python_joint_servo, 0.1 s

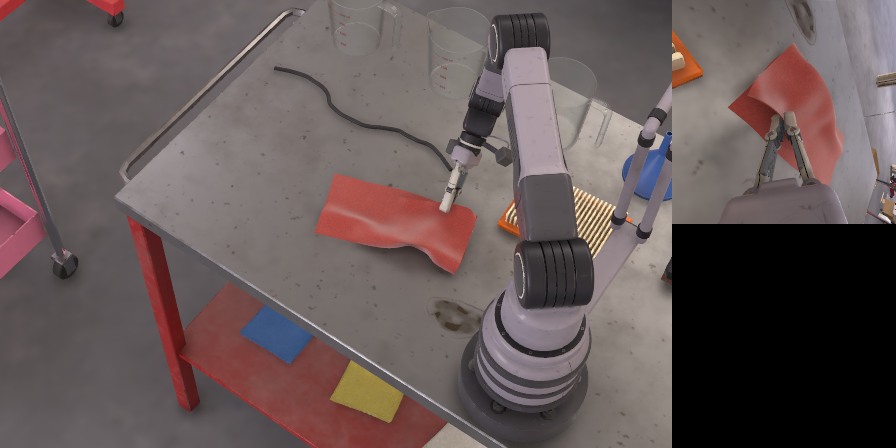R joints 50 69 92 25 61 -63, 280 -212 41, -10 70 -70, 18 71 68, 2. Camera -248 838 1656, 34 -46 -82, -81 -59 -1
arm.servo_j([0.864, 1.213, 1.612, 0.444, 1.070, -1.094])
arm.gripper.move(0.002)

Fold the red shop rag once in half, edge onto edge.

arm.servo_j([0.866, 1.257, 1.520, 0.398, 1.120, -1.125])
arm.gripper.move(0.000)
